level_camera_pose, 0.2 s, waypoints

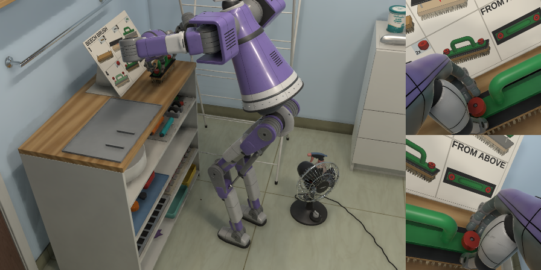R -204 1014 2106, -8 99 -13, -84 0 55, 34, tips 14 23 124, 24 72 125, 6 71 125, -10 40 64. L -256 1013 1951, 6 98 17, 96 -1 -30, 35, tips 16 -22 124, 24 -72 125, 6 -71 125, -10 -40 64. Base. Camera 1081, -2 59 81, 100 3 0
R449754776492599487416500555034t500500500i500500500m500500500r500500500 L436753738506598517596499470035t500500500i500500500m500500500r500500500 B500500500

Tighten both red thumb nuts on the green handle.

R449753777498599483401500513035t500499500i499501500m500501500r500500501 L436753738497598517599500515036t500501500i499499500m500499500r500500502
